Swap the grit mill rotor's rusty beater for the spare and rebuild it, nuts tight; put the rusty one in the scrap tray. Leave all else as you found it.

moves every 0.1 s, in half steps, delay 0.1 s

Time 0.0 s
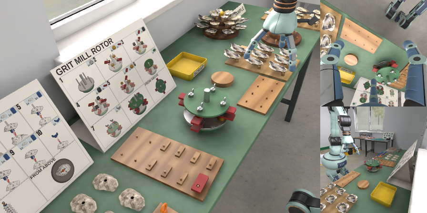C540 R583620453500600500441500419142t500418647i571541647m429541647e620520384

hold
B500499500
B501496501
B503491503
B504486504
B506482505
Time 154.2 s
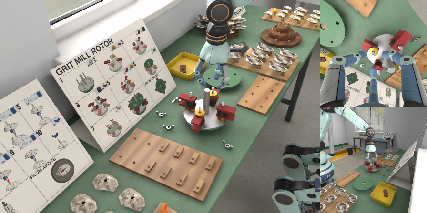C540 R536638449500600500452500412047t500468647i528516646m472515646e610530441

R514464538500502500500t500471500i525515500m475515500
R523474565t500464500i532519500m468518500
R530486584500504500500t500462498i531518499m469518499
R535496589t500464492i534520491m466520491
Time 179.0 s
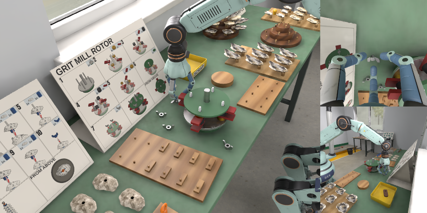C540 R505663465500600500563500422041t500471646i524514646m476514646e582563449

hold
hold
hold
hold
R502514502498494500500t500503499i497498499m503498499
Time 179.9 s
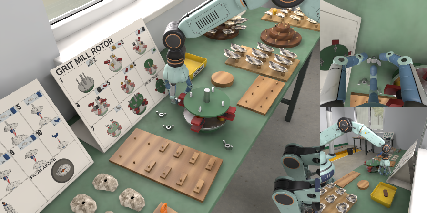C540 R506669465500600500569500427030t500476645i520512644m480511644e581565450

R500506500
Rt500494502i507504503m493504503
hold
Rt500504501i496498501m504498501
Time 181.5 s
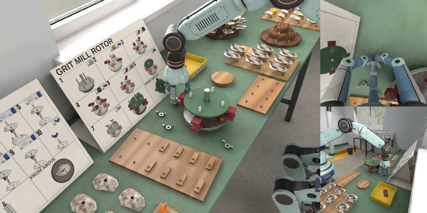C540 R506670465500600500568500427011t500487646i512506646m488507646e581565450

hold
hold
R502500500t500503498i495499498m507496496
Rt500501499i496501499m505497497
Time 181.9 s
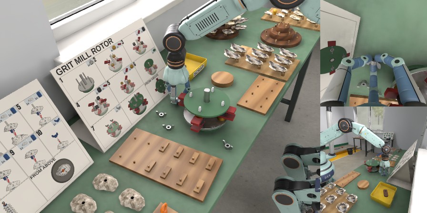C540 R506670465500600500568500427010t500487645i511505645m488507646e581565450

R500500500
hold
R502500502m506497497
R512496508500510500500
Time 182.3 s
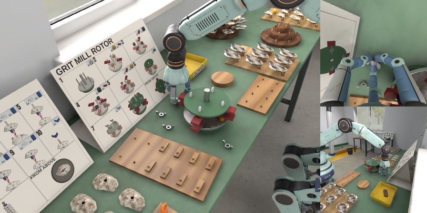C540 R506670465500600500568500427010t500487645i511506646m488506646e581565450

R523492516500520500500
R539492526500534500500
R553496536500546498500
R555500539500550498500
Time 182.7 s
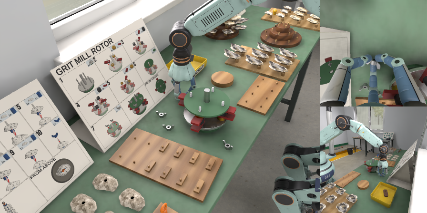C540 R516669472500600500544500410010t500487645i511506646m488506646e585559453

R558500541500550500500t500502499
R555498539500548500500t500503499i495500498m507497497
R551500536500544498500t500502499i496500498
R535506527500532498500
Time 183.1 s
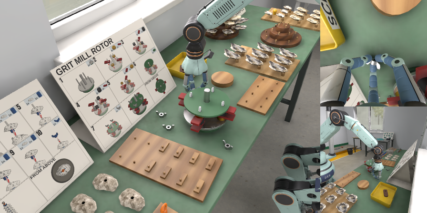C540 R526668479500600500515500401010t500487645i511506646m488506646e591553457

R521508515500520500500
R509506507500510500500i496500499
hold
hold
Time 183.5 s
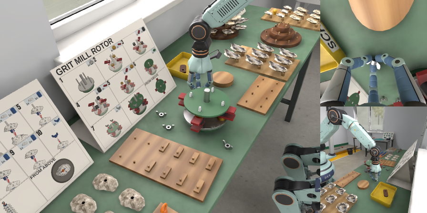C540 R528670481500600500505500400010t500487645i512506646m488506646e592552458

Rt500501500m506498497
Ri497499499m505498498
Ri499500500m502499500
Rt500499500i501501500m499501500
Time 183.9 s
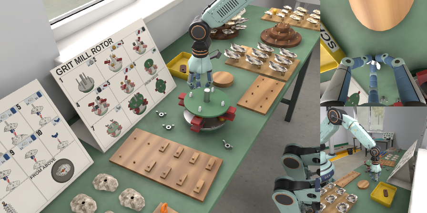C540 R528670481500600500505500400011t500487646i512506647m488506647e592552458

Rt500497500i503502500m497502500
Rt500494500i504503500m495503500
Rt500482501i515509500m484509500
Rt500472501i524514500m476514500
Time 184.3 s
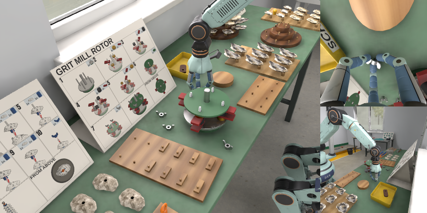C540 R528670481500600500505500400031t500475646i520511647m479511647e592552458

Rt500472501i526515500m475515500
Rt500481500i521512500m482511500
Ri515509499
Ri508505499
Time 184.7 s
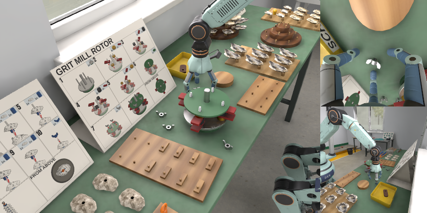C540 R528670481500600500505500400080t500452647i543524647m459523647e592552458

Ri501501500m499501500
Ri497499500
hold
R500498500i498499500
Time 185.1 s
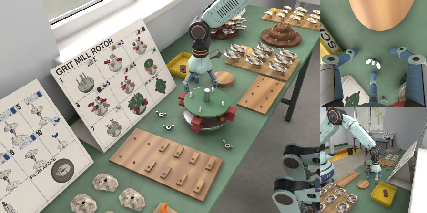C540 R528670481500600500505500400082t500451647i543525646m458524647e592552458

R500482500
R498468500500506500500
R491472495500530500500
R482484489500554500500
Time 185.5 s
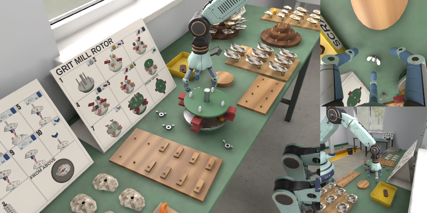C540 R528665481500600500496500400082t500451647i543525646m458524647e593550457

R477494486500568500500
R475498486500572500500
R475500486500574498500
R475500486500572500500
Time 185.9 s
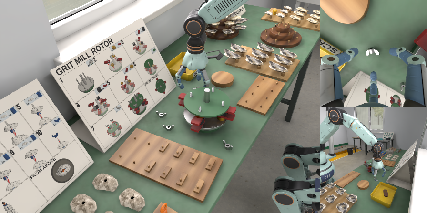C540 R522664477500600500440500420082t500451647i543525646m458524647e591552455

R478500487500566500500
R482500491500558500500
R487504494500542500500
R491508495500526500500
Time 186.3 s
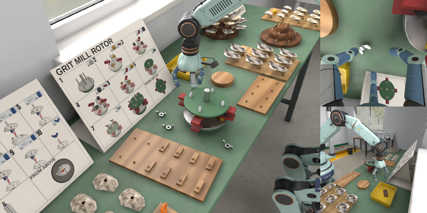C540 R518664475500600500415500447082t500451647i543525646m458524647e588555454

hold
hold
R500500500
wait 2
R499502496
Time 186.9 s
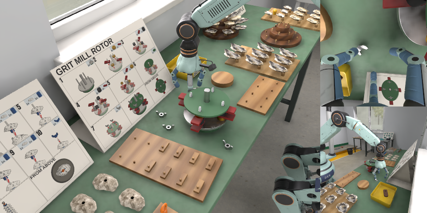C540 R518665475500600500414500450082t500451647i543525646m458524647e588556454

R499502494
R501506494
R502508498
R500506500
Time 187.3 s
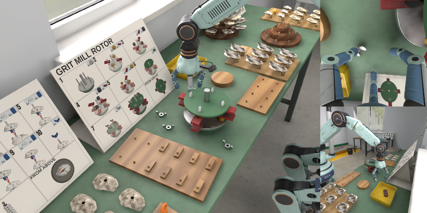C540 R518666474500600500414500449082t500451647i543525646m458524647e588556454

hold
hold
hold
R502500502
R506500501
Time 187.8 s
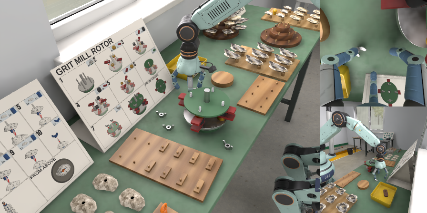C540 R518666474501600500414500449082t500451647i543525646m458524647e588556454

R509502503
R509502503t500499500
R509502503
R509502503
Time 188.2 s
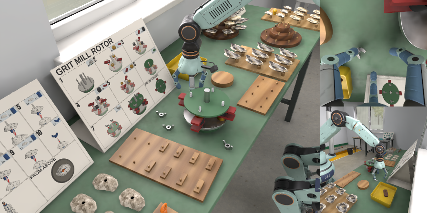C540 R520666475500600500414500449082t500451647i543525646m458524647e588555454

R509502503
R507504503
R507504503
R509504503
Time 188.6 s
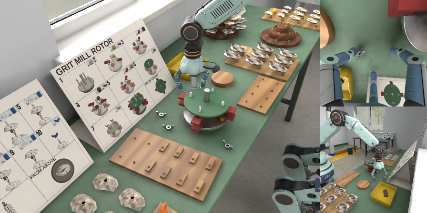C540 R522667475500600500414500449083t500450647i543525646m458524647e589554455

R511502504t500501500
R513498504
R511484504
R509474503500498500500
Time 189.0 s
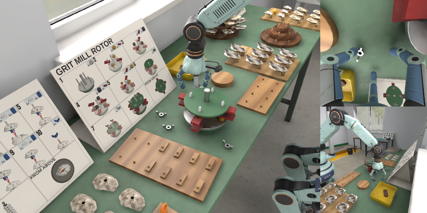C540 R524665476500600500414500449082t500451647i543525646m458524647e591552455

R511480504500480500500
R513490508500460500500
R516496512500440500500
R519496515500428500500
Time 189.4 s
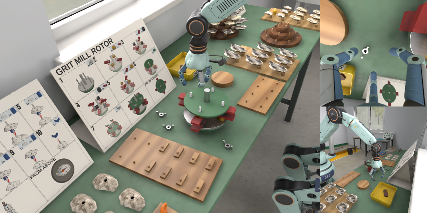C540 R527663478500600500431500428082t500451647i543525646m458524647e593549455

R519496515500428500500
R516498513500432500500
R514500510500448500500
R509498507500466500500
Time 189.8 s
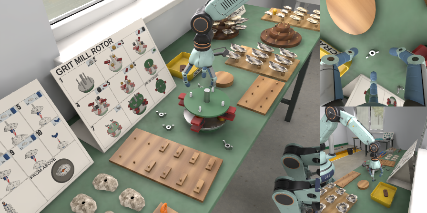C540 R531663481500600500473500404082t500451647i543525646m458524647e595547456

R505498503500484500500
hold
hold
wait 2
R500514500500486500500t500512500i490494500m510494500
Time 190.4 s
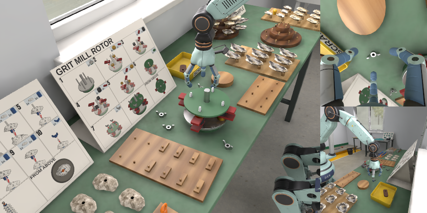C540 R531662481500600500479500402082t500451647i543525646m458524647e596547457

R500530502500474500500
R500536502500480500500t500512500i490494500m510494500
R500532500500492500500t500512500i490494500m511494500
R500518500t500512500i490494500m511494500
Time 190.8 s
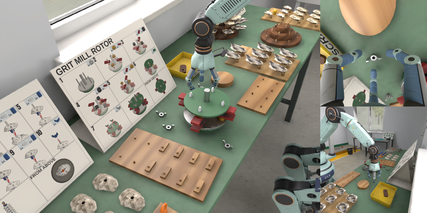C540 R531669481500600500493500400056t500465647i532519646m469518647e593550458

Rt500512500i490494500m511494500
Rt500512500i490494500m511494500
Rt500512500i490494500m511494500
Rt500512500i490494500m511494500
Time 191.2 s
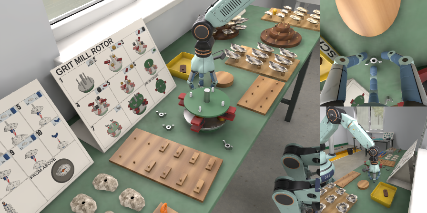C540 R531670481500600500493500400031t500478647i522513647m479512647e593551458

Rt500506500i490494500m505497500
Rt500504500i496497500m505497500
R500498500t500501500i495497500m501499500
R500480500t500505498i496499498m507496497
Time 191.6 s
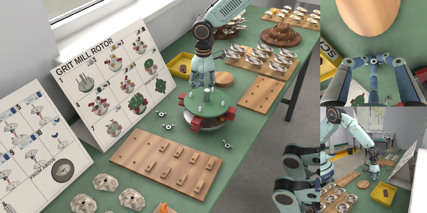C540 R531669481500600500493500400015t500486647i514507647m486509648e593551458

R502456500500502500500t500509495i491496495m512493493
R503430491500518500500t500511494i489495493m515491491
R503416483500538500500i490495494m513492492
R504416473500558498500i488494494m514491492
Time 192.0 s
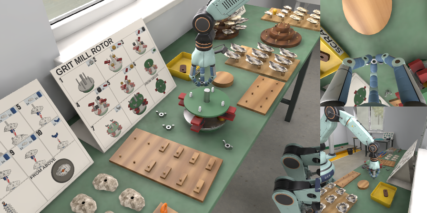C540 R532656480499600500478500402011t500488646i513507646m487508647e599543455

R505424467500572498500i488494493
R504428463500580500500t500509496
R506432464500580500500
R506444464500582498500
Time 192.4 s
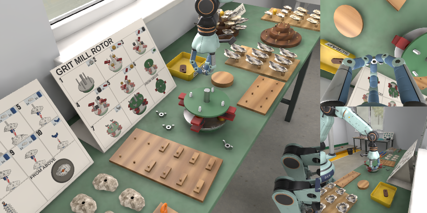C540 R533640472499600501429500430011t500488646i512507646m487507646e606535450

R506464464498580498500
R504482463498580500500
R506494464500582500500
R506498464500582500500
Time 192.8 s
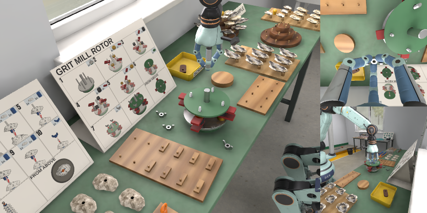C540 R534635465500600500403500475011t500488646i512506646m487507646e609532446

R506500464498582500500
R506500464498580500500
R506500464500580498500
R506500463500582498500
